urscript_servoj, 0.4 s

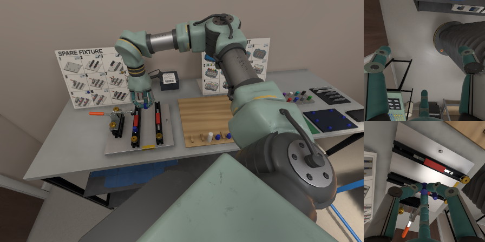R joints 106 41 -109 92 -107 97 58, 532 -247 139, -1 0 -100, -77 64 1, 13, tips 0 -14 146, 11 7 146, -14 8 146. L joints -3 128 24 125 -79 100 -79, 307 333 323, 0 0 -100, 0 -100 0, 142, tips 0 82 147, 71 -41 147, -71 -41 147. Torso joints 380. Base. Head -43 49. Camera 83 -52 552, 48 -45 -75, -68 -74 0
servoj([1.8469, 0.7157, -1.9069, 1.6142, -1.8753, 1.6968, 1.0190]) # right
rq_move(232) # right
set_thumb([0.000, -0.014, 0.146]) # right
set_index([0.011, 0.007, 0.146]) # right
set_middle([-0.014, 0.008, 0.146]) # right
servoj([-0.0444, 2.2268, 0.4108, 2.1787, -1.3827, 1.7388, -1.3855]) # left
rq_move(0) # left
set_thumb([0.000, 0.082, 0.147]) # left
set_index([0.071, -0.041, 0.147]) # left
set_middle([-0.071, -0.041, 0.147]) # left
set_torso([0.380])
set_base([0.000, 0.000, 0.0000])
set_head([-0.7440, 0.8511])

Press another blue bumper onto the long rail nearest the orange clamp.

servoj([1.7419, 0.5336, -1.8995, 1.2908, -1.8575, 1.6494, 0.8944]) # right
rq_move(255) # right
set_thumb([0.000, 0.000, 0.139]) # right
set_index([-0.006, -0.002, 0.136]) # right
set_middle([0.004, -0.002, 0.135]) # right
servoj([-0.0415, 2.2260, 0.4110, 2.1807, -1.3819, 1.7400, -1.3845]) # left
set_base([0.000, 0.000, -0.0003])
